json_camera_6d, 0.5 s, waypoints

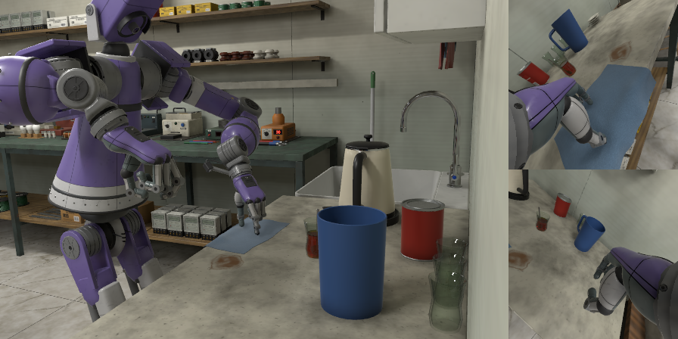R -176 56 816, 4 98 20, 98 1 -22, 11, tips 17 28 106, 17 66 108, 6 43 74, -10 40 66. L -15 154 1270, 4 98 20, -51 -15 85, 45, tips 15 -6 124, 15 -89 125, 6 -44 74, -10 -40 66. Camera 415, -4 -98 -20
{"right": {"position": [-0.176, 0.056, 0.816], "rotation": [0.219, -0.203, 0.954, 0.975, 0.006, -0.222], "gripper": 0.011, "thumb": [0.017, 0.028, 0.106], "index": [0.017, 0.066, 0.108], "middle": [0.006, 0.043, 0.074], "ring": [-0.010, 0.040, 0.066]}, "left": {"position": [-0.015, 0.154, 1.270], "rotation": [-0.860, 0.131, -0.492, -0.508, -0.151, 0.848], "gripper": 0.045, "thumb": [0.015, -0.006, 0.124], "index": [0.015, -0.089, 0.125], "middle": [0.006, -0.044, 0.074], "ring": [-0.010, -0.040, 0.066]}}

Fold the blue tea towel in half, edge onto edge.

{"right": {"position": [-0.176, 0.056, 0.816], "rotation": [0.219, -0.203, 0.955, 0.975, 0.006, -0.222], "gripper": 0.012, "thumb": [0.017, 0.028, 0.107], "index": [0.018, 0.066, 0.108], "middle": [0.006, 0.044, 0.073], "ring": [-0.010, 0.040, 0.065]}, "left": {"position": [-0.018, 0.156, 1.272], "rotation": [-0.847, 0.135, -0.515, -0.531, -0.152, 0.834], "gripper": 0.044, "thumb": [0.015, -0.006, 0.124], "index": [0.015, -0.087, 0.125], "middle": [0.006, -0.044, 0.074], "ring": [-0.010, -0.040, 0.066]}}
